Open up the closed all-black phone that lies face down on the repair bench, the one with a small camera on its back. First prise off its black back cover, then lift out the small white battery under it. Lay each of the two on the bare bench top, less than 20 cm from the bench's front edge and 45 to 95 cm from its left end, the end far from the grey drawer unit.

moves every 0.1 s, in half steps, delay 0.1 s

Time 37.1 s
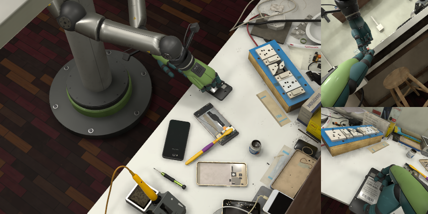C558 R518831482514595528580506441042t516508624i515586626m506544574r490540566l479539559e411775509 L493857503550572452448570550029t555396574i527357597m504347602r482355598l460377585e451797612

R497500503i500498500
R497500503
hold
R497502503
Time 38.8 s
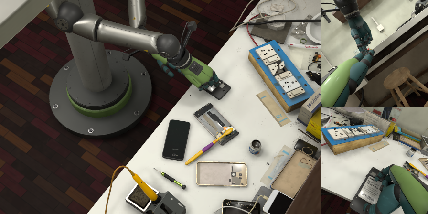C558 R517831484514595528580506441042t515508624i514588625m506544574r490540566l479539559e409777509 L493857503551571452449570549029t555396574i527357597m504347602r482355598l460377585e451797612

R500496500i501491500
R501496502 Lm500501501
R499496502 Lm500502502
R499496502i501491500 Lm500501501
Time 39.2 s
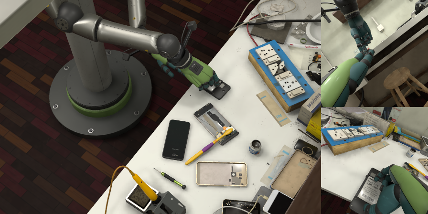C558 R517830484514595528580506441042t515508624i515587625m506544574r490540566l479539559e409777509 L493857503551571452449570549029t555396574i527357597m505347603r482355598l460377585e451797612

Lm500499499
Lm500498497
Lm499499499
Ri501491500
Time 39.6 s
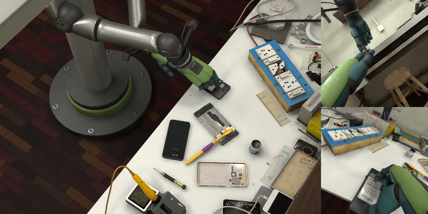C558 R517830484514595528580506441042t515508624i515587625m506544574r490540566l479539559e409777509 L493857503551571451449570549029t555396574i527357597m505347603r482355598l460377585e451797612

Lm500499498
R501502502498500501500i500490500 Lm500499498
R504502499498500499500 Lm500497496
R507504496497500497500 Lm500499498
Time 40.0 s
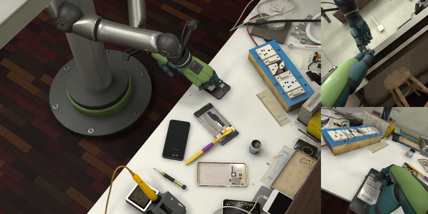C558 R517830484514595527580505440041t515508624i515585626m506544574r490540566l479539559e409777509 L493857503551571451449570549030t555396574i527357597m504346601r482355598l460377585e451797612

R507504496497502497500
R506504498499502496500i501495499 L500500500
R502504499 L495500504m500501500
R498504501i501499500 L492500507m501499499
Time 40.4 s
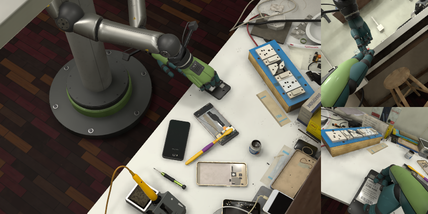C558 R518831483517595526580502440038t515509624i515579625m506544574r490540566l479539559e409777510 L493857503551571452448570549030t555396574i527357597m504346601r482355598l460377585e451797613

R497502503i500501500 L490500509m501498498
R495502504i500503500 L488502510m500501502
R495502504i499505500 L490502509m500501502
R495502504t499499500i499505500 L495500506
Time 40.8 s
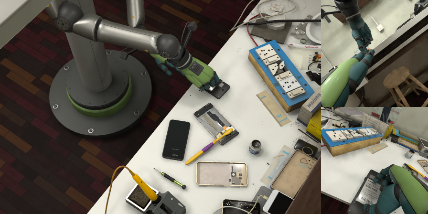C558 R518831483517595526580502440038t516509624i516580625m506544574r490540566l479539559e409777510 L491857505550572452448570550030t555396574i527357597m505345600r482355598l460377585e450798615

R495502504 L499500502
R497502503
hold
Rt499498500
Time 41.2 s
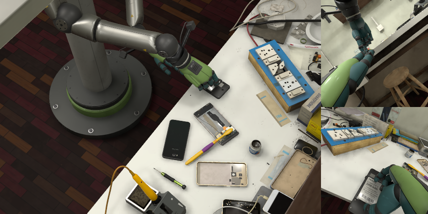C558 R517831484517595526580502440040t516509624i515585625m506544574r490540566l479539559e407778510 L490857506550572452448570550030t555396574i527357597m505346602r482355598l460377585e450798615

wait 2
R502502499t499504500i500495500
Ri500494500
R503502497
R503502497t500505500i501500500
hold
